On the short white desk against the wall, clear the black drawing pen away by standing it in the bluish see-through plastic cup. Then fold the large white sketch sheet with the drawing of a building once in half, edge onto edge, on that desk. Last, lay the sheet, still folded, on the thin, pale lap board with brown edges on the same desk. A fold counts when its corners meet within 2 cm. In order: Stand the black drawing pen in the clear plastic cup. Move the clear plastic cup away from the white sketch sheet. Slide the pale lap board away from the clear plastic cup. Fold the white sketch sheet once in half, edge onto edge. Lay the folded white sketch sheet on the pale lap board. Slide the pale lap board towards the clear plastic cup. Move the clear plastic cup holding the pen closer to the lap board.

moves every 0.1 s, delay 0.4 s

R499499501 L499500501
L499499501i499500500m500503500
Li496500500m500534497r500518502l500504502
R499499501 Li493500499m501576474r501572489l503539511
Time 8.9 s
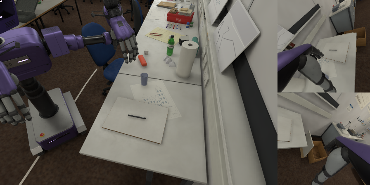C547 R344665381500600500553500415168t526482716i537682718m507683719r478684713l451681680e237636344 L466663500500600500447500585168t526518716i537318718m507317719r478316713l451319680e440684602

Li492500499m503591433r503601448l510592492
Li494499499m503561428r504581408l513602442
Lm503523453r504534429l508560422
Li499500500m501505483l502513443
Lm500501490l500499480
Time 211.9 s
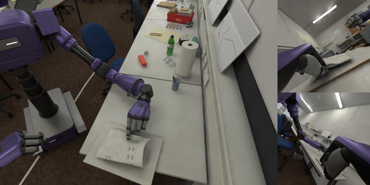C547 R362711353553572545555431546000t537577641i530582717m511576630r483570616l461568605e196687342 L483733372477570432518572567000t526431719i528405721m511421610r482425598l461427589e419717518

L504497513t500511499i498488499m500502512r500503509l501503508
L506499518t500511500i499490499m500501508r500502506l500502505
L507499520t501505500m500500504r500500503l500500503
L506498519502501500500i500499500m500500504r500500504l501500503
L504497516505501499500m499500504l501500503
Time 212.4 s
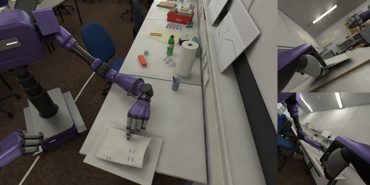C547 R362711353553572545555431546000t537577641i530582717m511576630r483570616l461568605e196687342 L483732374477570432518572567000t526435717i528399721m511423618r482427605l462430597e420717520

L503493512509501496500m499500504r500500504l501500502
L502490506514502494500m500500503r500501503l501501502e520471495
L501488501516502494500m500501503
L500488500517502493500r500501502
L499490501517502493500r500501501
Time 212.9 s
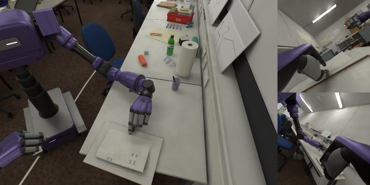C547 R362712353553572545555431546000t537577641i530582717m511576630r483570616l461568605e196687342 L486732383478573435519568571008t527443717i527394720m511423627r483428612l462431602e423716527

L500489500516501492500
L500489501514501493500
L499490501512501494500
L499493502508500496500
hold
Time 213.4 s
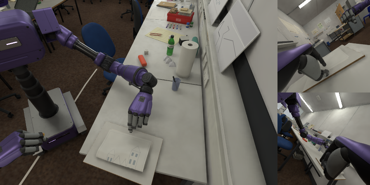C547 R362712353553572545555431546000t537577641i530582717m511576630r483570616l461568605e196687342 L487729385485591462528541587007t527443717i527394719m511424630r483430615l463432604e433699524

L499498502499500499500
hold
hold
hold
L498505498495500502500t499496500i500505500
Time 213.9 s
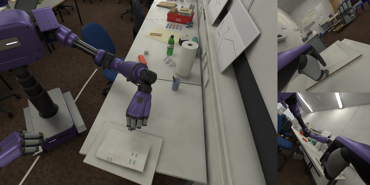C547 R362712353553572545555431546000t537577641i530582717m511576630r483570616l461568605e196687342 L488726386492597478531523592007t527443717i527394719m511424630r483430615l463432604e436693520

L497512495491500503500
L496518495490500503500t500496500i501505500
L497518495491500503500t500496500i500505500
L497514496i500505500
L498511499t500496500i500505500
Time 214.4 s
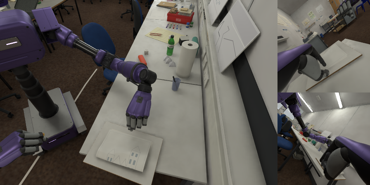C547 R361711353553572545555431546000t537577641i530582717m511576630r483570616l461568605e196687342 L487727385491596473531528591004t526440717i528397720m511424630r483430615l463432604e434696522

L499504501t500496500i501505500
Lt500498501i501505500
L499502500500500500500t500497501
Lt500497501
L499502501t500499500i500503499
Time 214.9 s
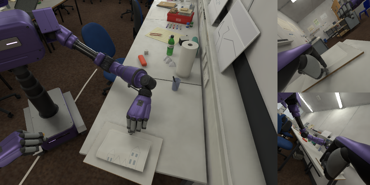C547 R362711353553572545555431546000t537577641i530582717m511576630r483570616l461568605e196687342 L486734382487592464530539587000t526433717i528404720m511424630r483430615l463432604e431702522

Lt500494498i501509497m500500497r500500498l500500498
L499503501t501490496i502513496m500501494r500500495l501499495
L499505501t501484494i503519493m500501494r500500495
L499505500m500500494r500500495l501499496
L499505500m500500494r500499495l501499496
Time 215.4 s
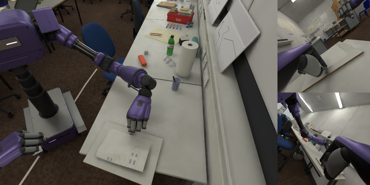C547 R362711353553572545555431546000t537577641i530582717m511576630r483570616l461568605e196687342 L486735382487592464531538587000t526429718i529407720m511424630r483430615l463432604e431702522

Lt502484495m500500494r500499495l501499496
Lm500500495r500499495l501499496
L498505500m501500495r500499495l500499496
Lm501499495r499499495l500499496
L499506502m500499496r499499496l500499497
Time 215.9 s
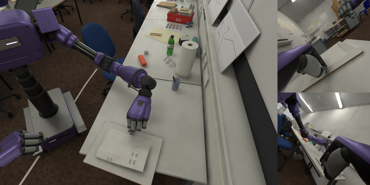C547 R362711353553572545555431546000t537577641i530582717m511576630r483570616l461568605e196687342 L486735382487592464530538587000t526428717i529408720m511425620r483429607l463430596e431702522

L501506510m500498497r499498497l500499498
L504506519m500498498l500499498
L508506528m500498498r500497498l500499499
L509507532
L509506531
